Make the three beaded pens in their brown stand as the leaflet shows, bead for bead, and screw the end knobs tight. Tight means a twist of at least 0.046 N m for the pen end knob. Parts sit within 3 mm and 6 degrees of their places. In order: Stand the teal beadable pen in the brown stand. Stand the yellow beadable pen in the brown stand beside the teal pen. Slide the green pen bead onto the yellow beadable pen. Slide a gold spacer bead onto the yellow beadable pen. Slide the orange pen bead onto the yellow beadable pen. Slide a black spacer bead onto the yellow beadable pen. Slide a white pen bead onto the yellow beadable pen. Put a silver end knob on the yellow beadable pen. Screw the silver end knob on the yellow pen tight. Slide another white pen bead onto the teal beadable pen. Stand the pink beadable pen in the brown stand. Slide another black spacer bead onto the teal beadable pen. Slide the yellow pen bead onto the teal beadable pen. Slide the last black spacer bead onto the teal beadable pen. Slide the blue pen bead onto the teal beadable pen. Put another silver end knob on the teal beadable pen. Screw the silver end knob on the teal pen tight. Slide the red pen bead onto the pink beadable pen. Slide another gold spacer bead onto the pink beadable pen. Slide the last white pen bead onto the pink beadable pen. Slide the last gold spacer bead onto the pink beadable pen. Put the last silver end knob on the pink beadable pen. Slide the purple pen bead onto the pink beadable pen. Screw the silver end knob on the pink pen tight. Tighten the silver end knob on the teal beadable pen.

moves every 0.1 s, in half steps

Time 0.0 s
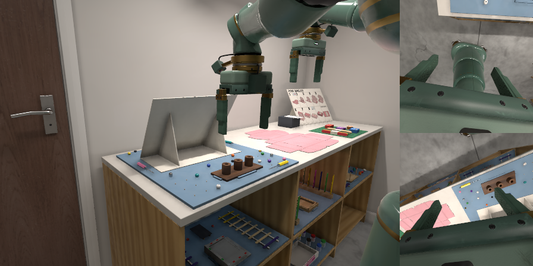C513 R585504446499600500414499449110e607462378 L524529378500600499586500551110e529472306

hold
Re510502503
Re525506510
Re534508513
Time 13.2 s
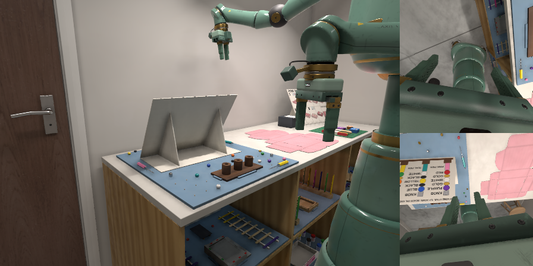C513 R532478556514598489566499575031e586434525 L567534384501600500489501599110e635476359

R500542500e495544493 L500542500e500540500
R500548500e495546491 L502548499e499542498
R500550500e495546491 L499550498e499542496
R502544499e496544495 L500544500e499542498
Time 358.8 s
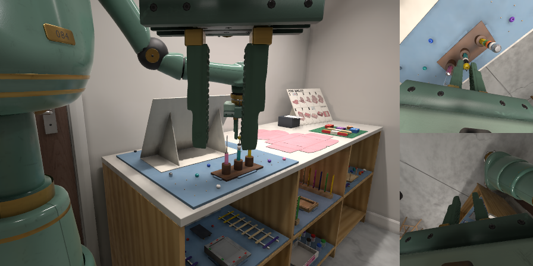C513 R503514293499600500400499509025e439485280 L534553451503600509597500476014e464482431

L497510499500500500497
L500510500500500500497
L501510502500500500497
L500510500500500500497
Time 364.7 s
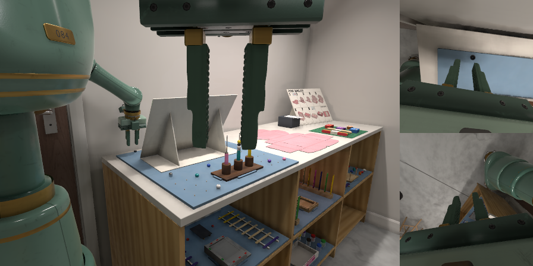C513 R503514293499600500400499509025e439485280 L422574504489598515581500558026e392475450

L505518538503486501500
L502516523503492501500
L500516511
L499518503
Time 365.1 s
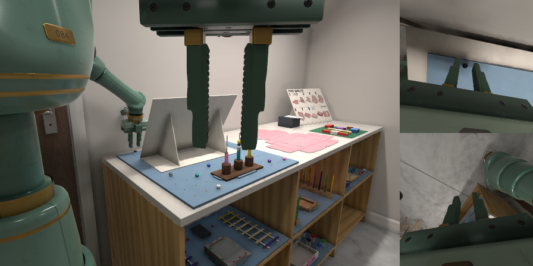C513 R503514293499600500400499509025e439485280 L422577508487598515578500563026e400477453

L500516500
L500512500
L502508499
L502506499
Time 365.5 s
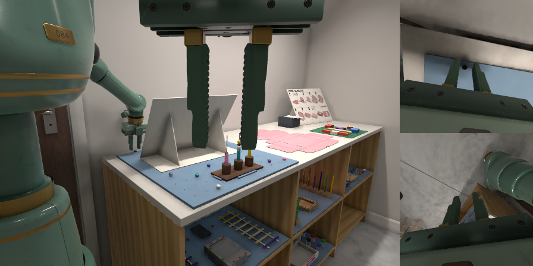C513 R503514293499600500400499509025e439485280 L422580508487598516578500563026e403478453

hold
hold
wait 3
L497504499500500500496
L497508499
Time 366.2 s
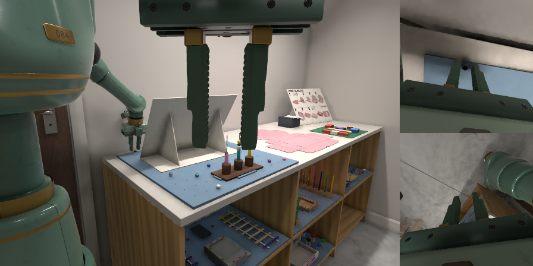C513 R503514293499600500400499509025e439485280 L422581508487598516578500563022e404478453

L498510501
L500510500
hold
hold
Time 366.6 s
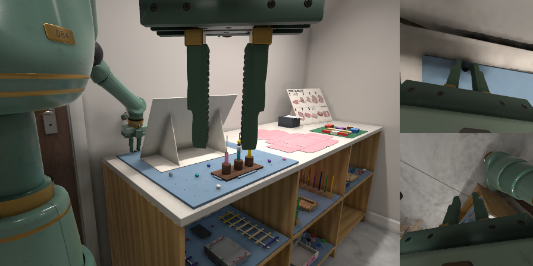C513 R503514293499600500400499509025e439485280 L422583508487598516578500562022e406479453

hold
L498500501500500500497
hold
hold
L499498498500500500497
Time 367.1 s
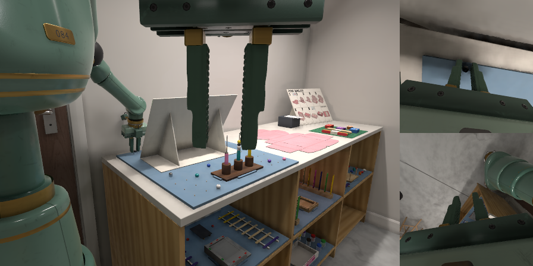C513 R503514293499600500400499509025e439485280 L422583508487598516578500562016e406479453

hold
L500500500500500500497
L500500500
L500500500500500500497
hold
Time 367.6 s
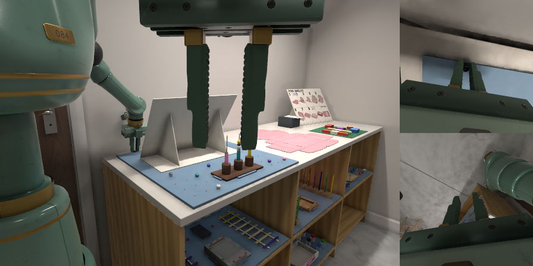C513 R503514293499600500400499509025e439485280 L422583508487598516578500562014e406479453

L500500500500500500497
L500500500500500500497
L500500500500500500497
L500500500500500500497
L500500500500500500497
L500500500500500500497
L500500500500500500497
L500500500500500500497
L500500500500500500497
L500500500500500500497
L500500500500500500497
L500496500500500500497
L499492498500500500497
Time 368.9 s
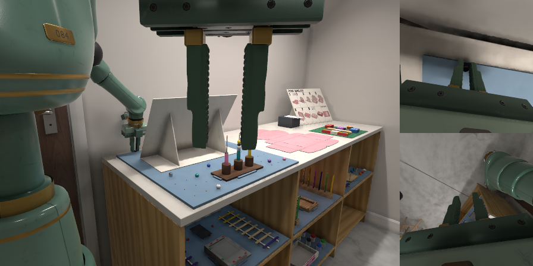C513 R503514293499600500400499509025e439485280 L422583508487598516578500562014e406479453

L497486492500502500497
L497480484500506500497
L497472467500512500497
L496468446499520498500
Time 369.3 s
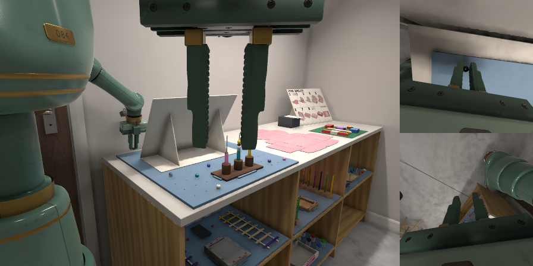C513 R503514293499600500400499509025e439485280 L422577503488598517582500557014e398477450

L495466427499526498500
L495466415500530500500
L496468406500534500500e428474458
L498470403498536501500
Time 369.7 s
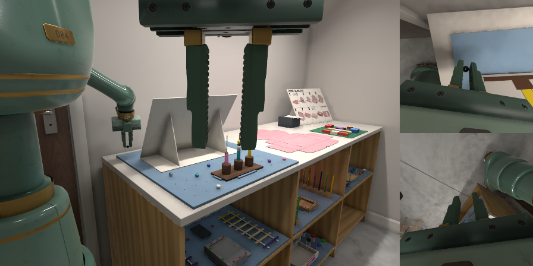C513 R503514293499600500400499509025e439485280 L421571488492598519592500540014e381473441

L504470403498536501500
L512472402498538501500
L524476405500538500500
L536478409499536498500
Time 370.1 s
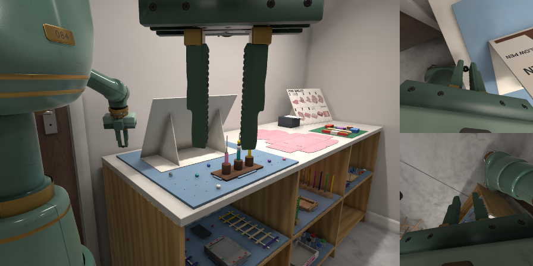C513 R503514293499600500400499509025e439485280 L424564465498598521599500510014e372469432

L546476409498536501500
L555474410498536501500
L560474417500534500500e509514484
L563476427500528500500
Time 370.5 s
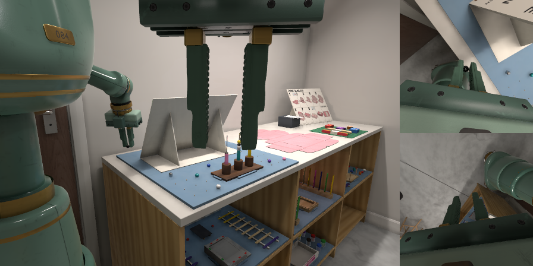C513 R503514293499600500400499509025e439485280 L434559449502598521599500487014e372470427

L572474439500522500500
L580472450500514500500
L588466462500508500500e555548481
L591462470
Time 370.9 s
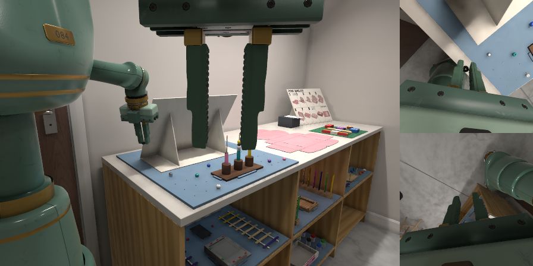C513 R503514293499600500400499509025e439485280 L451553438505598520597500476014e380479422

L593462475
L594464479e584548473
L596466483
L593468488
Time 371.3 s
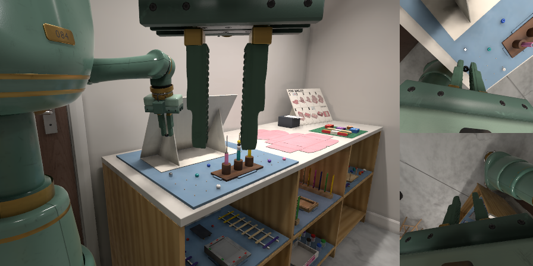C513 R503514293499600500400499509025e439485280 L474544433505598520597500475014e398489416

L593474499
L595482511e597522499
L598488525
L599492533
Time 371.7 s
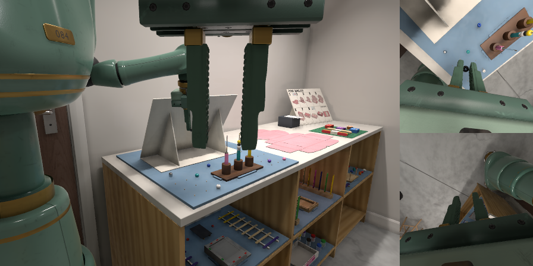C513 R503514293499600500400499509025e439485280 L495541437504598520597501476014e419494415

L597496536
L594498537499500498500e590492534
L590496538
L584496538
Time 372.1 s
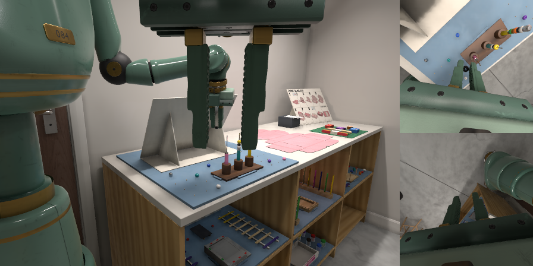C513 R503514293499600500400499509025e439485280 L515540445504598520597501476014e440493420

L574500535
L564502530
L554502526
L545504520
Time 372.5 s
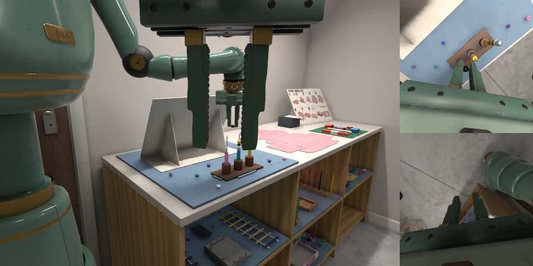C513 R503514293499600500400499509025e439485280 L529541451504598520597501476014e455488426

L534504513
L527502510
L517502505
L507502502
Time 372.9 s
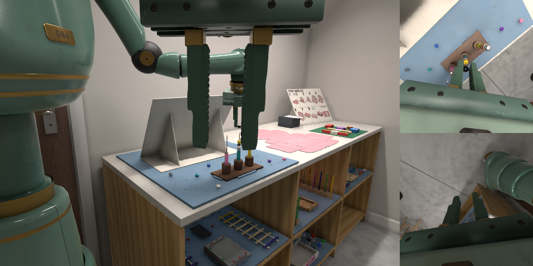C513 R503514293499600500400499509025e439485280 L534542453505598520597500476014e461484428

L503500501
hold
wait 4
L497502499
L499506498
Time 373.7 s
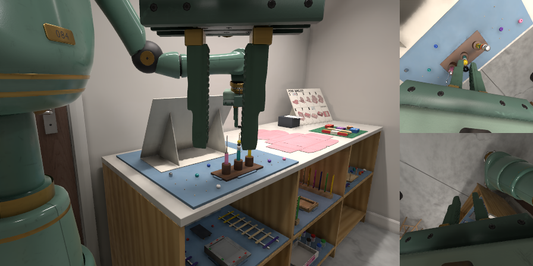C513 R503514293499600500400499509025e439485280 L534542453505598520597500476014e461484428

L499506498
L500504500
L500504500
L500506500
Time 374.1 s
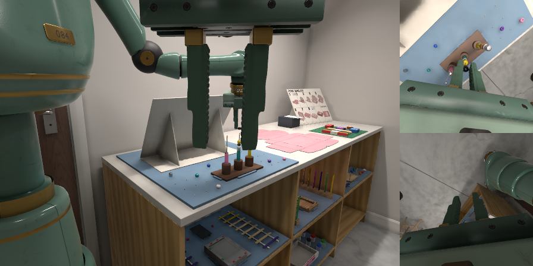C513 R503514293499600500400499509025e439485280 L534543453505598520597500476014e461484428

L497506499
L497506499
L500506500
L500504500
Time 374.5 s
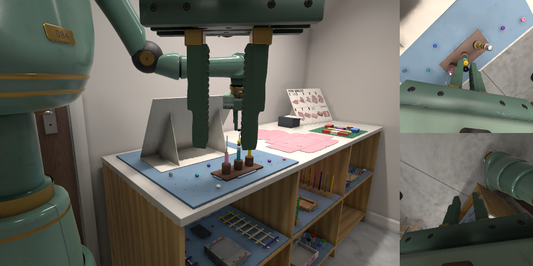C513 R503514293499600500400499509025e439485280 L534545453505598520597500476014e461484428

L500504500
L500506500
L500506500
L500504500
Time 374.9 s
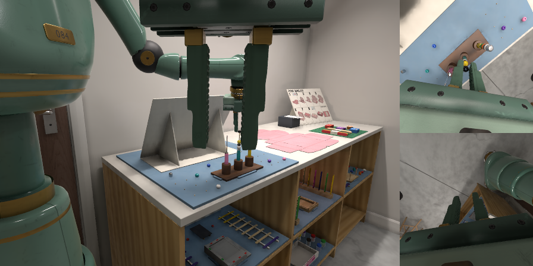C513 R503514293499600500400499509025e439485280 L534546453505598520597500476014e461484428

L500504500
L499504498
L497506499
L497508499
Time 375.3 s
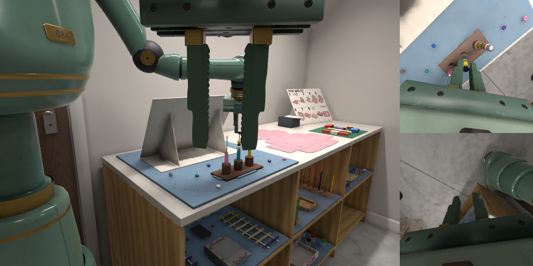C513 R503514293499600500400499509025e439485280 L534547452505598520597500476014e461484428

L500508500
L500508500
L500510500
L500510500
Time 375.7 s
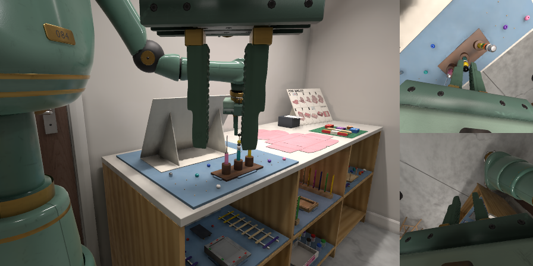C513 R503514293499600500400499509025e439485280 L534550452505598520597500476014e462484428

L500508500
L498508501
L498508501
L498510501
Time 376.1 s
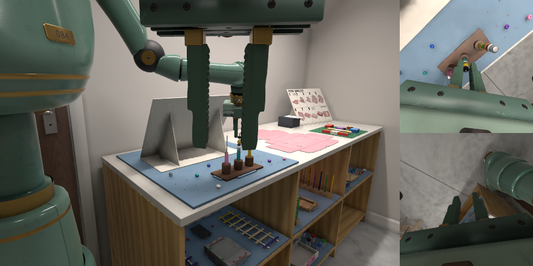C513 R503514293499600500400499509025e439485280 L534552453505598520597500476014e462484429

L500510500
L498506501
hold
L500500500
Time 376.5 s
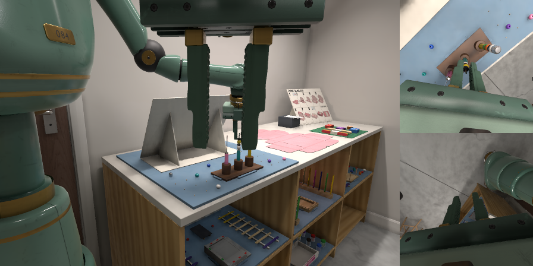C513 R503514293499600500400499509025e439485280 L534553453505598520597500476014e462483429

hold
hold
hold
L498500501500500500514
